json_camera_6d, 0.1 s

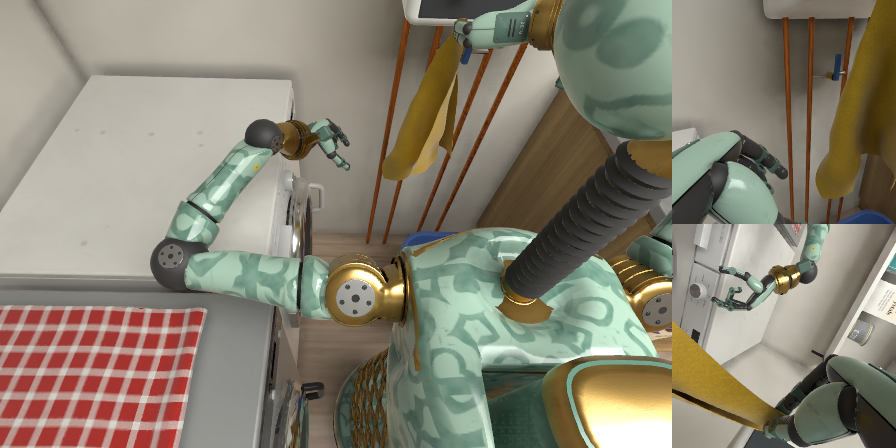R 194 -293 539, -18 -51 84, -98 15 -12, 0, tips 12 34 105, 14 45 106, 5 38 53. L 18 -138 686, 65 43 63, -2 83 -56, 32, tips 12 -9 105, 12 -70 105, 5 -37 62. Camera 1439, 2 -56 -83
{"right": {"position": [0.194, -0.293, 0.539], "rotation": [0.067, 0.848, 0.526, -0.981, 0.153, -0.122], "gripper": 0.000, "thumb": [0.012, 0.034, 0.105], "index": [0.014, 0.045, 0.106], "middle": [0.005, 0.038, 0.053]}, "left": {"position": [0.018, -0.138, 0.686], "rotation": [0.759, -0.351, -0.549, -0.016, 0.832, -0.555], "gripper": 0.032, "thumb": [0.012, -0.009, 0.105], "index": [0.012, -0.070, 0.105], "middle": [0.005, -0.037, 0.062]}}

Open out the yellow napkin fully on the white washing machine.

{"right": {"position": [0.194, -0.293, 0.539], "rotation": [0.068, 0.848, 0.526, -0.981, 0.154, -0.121], "gripper": 0.000, "thumb": [0.015, 0.054, 0.097], "index": [0.018, 0.025, 0.097], "middle": [0.005, 0.038, 0.053]}, "left": {"position": [0.018, -0.138, 0.686], "rotation": [0.758, -0.351, -0.549, -0.016, 0.832, -0.555], "gripper": 0.032, "thumb": [0.012, -0.008, 0.105], "index": [0.013, -0.070, 0.105], "middle": [0.005, -0.037, 0.063]}}
